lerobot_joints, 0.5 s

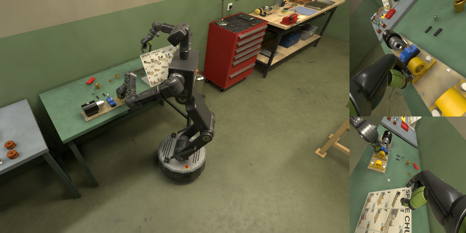R joints 88 84 -62 120 98 -75 8, 400 -318 1155, 1 0 -100, 87 50 1, 23, tips 15 21 124, 15 73 125, 6 43 74, -10 40 66, -21 39 59. L joints 62 12 -78 88 26 -104 102, 523 39 904, 1 0 -100, -81 -58 -1, 0, tips 15 -37 124, 16 -56 125, 6 -44 74, -10 -40 66, -21 -39 59. Torso joints 470. Base. Camera -177 1212 1980, 15 -69 -71, -98 -21 0
{"right_j1.pos": 87.8, "right_j2.pos": 83.9, "right_j3.pos": -62.4, "right_j4.pos": 119.6, "right_j5.pos": 97.5, "right_j6.pos": -74.9, "right_j7.pos": 7.7, "right_grip.pos": 24, "right_thumb_x.pos": 15.2, "right_thumb_y.pos": 20.5, "right_thumb_z.pos": 124.3, "right_index_x.pos": 15.4, "right_index_y.pos": 73.0, "right_index_z.pos": 125.2, "right_middle_x.pos": 6.4, "right_middle_y.pos": 43.5, "right_middle_z.pos": 74.3, "right_ring_x.pos": -9.8, "right_ring_y.pos": 39.8, "right_ring_z.pos": 65.7, "right_little_x.pos": -21.4, "right_little_y.pos": 39.0, "right_little_z.pos": 59.3, "left_j1.pos": 62.0, "left_j2.pos": 11.8, "left_j3.pos": -77.5, "left_j4.pos": 87.7, "left_j5.pos": 25.5, "left_j6.pos": -103.6, "left_j7.pos": 101.8, "left_grip.pos": 0, "left_thumb_x.pos": 14.9, "left_thumb_y.pos": -36.6, "left_thumb_z.pos": 124.1, "left_index_x.pos": 16.1, "left_index_y.pos": -55.7, "left_index_z.pos": 124.9, "left_middle_x.pos": 6.3, "left_middle_y.pos": -43.6, "left_middle_z.pos": 74.4, "left_ring_x.pos": -9.9, "left_ring_y.pos": -39.9, "left_ring_z.pos": 66.0, "left_little_x.pos": -21.5, "left_little_y.pos": -39.0, "left_little_z.pos": 59.2, "t1.pos": 469.9, "forward.pos": 0.0, "left.pos": 0.0, "turn_left.pos": 0.0}

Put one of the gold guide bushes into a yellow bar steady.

{"right_j1.pos": 87.9, "right_j2.pos": 84.1, "right_j3.pos": -62.3, "right_j4.pos": 119.8, "right_j5.pos": 97.6, "right_j6.pos": -74.9, "right_j7.pos": 7.8, "right_grip.pos": 24, "right_thumb_x.pos": 15.1, "right_thumb_y.pos": 20.7, "right_thumb_z.pos": 124.3, "right_index_x.pos": 15.4, "right_index_y.pos": 72.9, "right_index_z.pos": 125.2, "right_middle_x.pos": 6.4, "right_middle_y.pos": 43.5, "right_middle_z.pos": 74.4, "right_ring_x.pos": -9.8, "right_ring_y.pos": 39.7, "right_ring_z.pos": 65.7, "right_little_x.pos": -20.9, "right_little_y.pos": 39.1, "right_little_z.pos": 59.1, "left_j1.pos": 65.1, "left_j2.pos": 12.2, "left_j3.pos": -76.1, "left_j4.pos": 90.4, "left_j5.pos": 29.3, "left_j6.pos": -107.7, "left_j7.pos": 101.1, "left_grip.pos": 15, "left_thumb_x.pos": 15.6, "left_thumb_y.pos": -26.1, "left_thumb_z.pos": 123.8, "left_index_x.pos": 14.4, "left_index_y.pos": -67.5, "left_index_z.pos": 125.9, "left_middle_x.pos": 6.6, "left_middle_y.pos": -43.7, "left_middle_z.pos": 74.3, "left_ring_x.pos": -9.9, "left_ring_y.pos": -40.0, "left_ring_z.pos": 66.5, "left_little_x.pos": -20.7, "left_little_y.pos": -39.0, "left_little_z.pos": 58.4, "t1.pos": 469.9, "forward.pos": 0.1, "left.pos": -0.1, "turn_left.pos": 0.0}
